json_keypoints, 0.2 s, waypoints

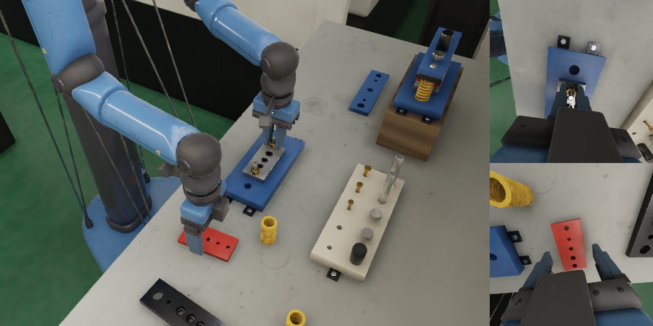R 396 -302 39, 0 0 -100, -1 -100 0, 78. L 430 -19 61, 0 0 -100, 100 -10 0, 19. Base. Camera 672 -741 789, -28 63 -73, 91 41 0
{"right": {"points": [396.1, -301.8, 158.9, 396.4, -252.4, 39.0, 395.3, -350.7, 38.8]}, "left": {"points": [430.1, -19.6, 180.5, 449.3, -21.3, 60.5, 410.5, -17.5, 60.6]}, "base": [0.0, 0.0, 0.000]}

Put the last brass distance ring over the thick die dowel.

{"right": {"points": [396.0, -301.8, 159.1, 396.4, -252.5, 39.2, 395.3, -350.8, 39.1]}, "left": {"points": [430.0, -19.6, 173.3, 445.0, -20.9, 53.3, 415.1, -18.0, 53.3]}, "base": [0.1, -0.1, 0.000]}
